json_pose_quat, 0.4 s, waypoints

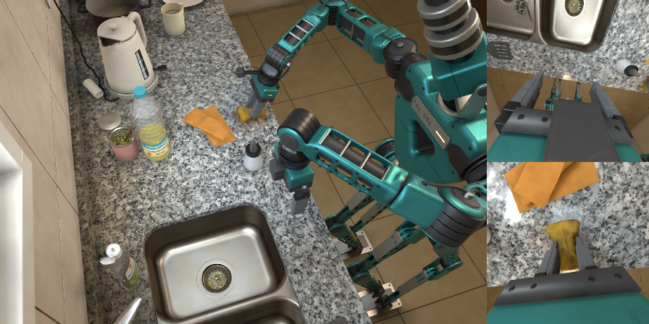R 439 -355 925, 35 0 -94, 0 -100 0, 32. L 496 79 1137, 0 0 -100, 0 -100 0, 94. Camera 728 509 1929, -16 -55 -82, -96 29 -1
{"right": {"position": [0.439, -0.355, 0.925], "rotation": [0.000, -0.984, 0.001, -0.179], "gripper": 0.032}, "left": {"position": [0.496, 0.079, 1.137], "rotation": [0.000, -1.000, 0.000, 0.000], "gripper": 0.094}}

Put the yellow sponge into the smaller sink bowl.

{"right": {"position": [0.449, -0.277, 0.923], "rotation": [0.002, -0.985, 0.000, -0.175], "gripper": 0.030}, "left": {"position": [0.497, 0.079, 1.136]}}
